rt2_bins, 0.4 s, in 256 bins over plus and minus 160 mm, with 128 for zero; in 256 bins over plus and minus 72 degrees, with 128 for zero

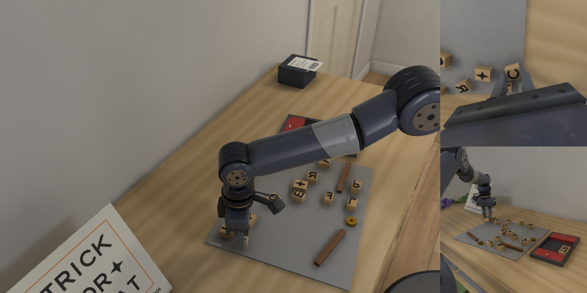R 522 473 844, 0 0 -100, -60 80 0, 29. Camera 138 851 1553, 58 -52 -63, -71 -70 -7

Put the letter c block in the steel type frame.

0 139 82 150 128 128 89 209
